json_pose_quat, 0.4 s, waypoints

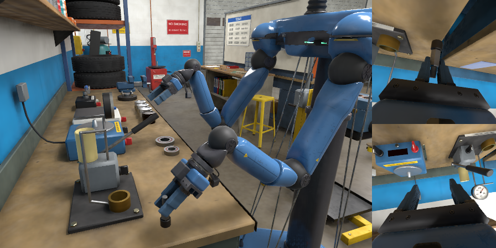R 595 -245 252, 82 11 -56, -14 99 0, 75. L 693 272 96, 74 7 -67, -10 100 0, 22. Camera 810 776 485, -31 -89 -32, -94 33 0
{"right": {"position": [0.595, -0.245, 0.252], "rotation": [0.468, -0.061, 0.881, 0.030], "gripper": 0.075}, "left": {"position": [0.693, 0.272, 0.096], "rotation": [0.406, -0.044, 0.913, 0.019], "gripper": 0.022}}

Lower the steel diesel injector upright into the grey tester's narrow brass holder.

{"right": {"position": [0.595, -0.246, 0.252]}, "left": {"position": [0.735, 0.208, 0.125], "rotation": [0.406, 0.001, 0.914, 0.002], "gripper": 0.009}}
